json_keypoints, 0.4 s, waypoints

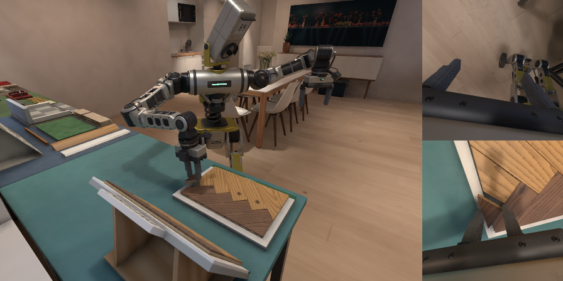R 504 -162 62, 9 9 -99, 70 70 12, 34. L 297 396 250, 0 0 -100, 0 -100 0, 110. Base. Camera 1177 -189 531, -89 12 -44, 14 99 -1
{"right": {"points": [493.2, -172.7, 181.2, 484.6, -181.2, 58.8, 522.4, -143.6, 65.3]}, "left": {"points": [297.2, 396.2, 370.5, 297.2, 331.2, 250.4, 297.2, 461.2, 250.5]}, "base": [0.0, 0.0, 0.000]}

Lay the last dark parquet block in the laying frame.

{"right": {"points": [497.5, -167.0, 166.7, 490.6, -173.7, 44.7, 524.9, -139.8, 50.6]}}
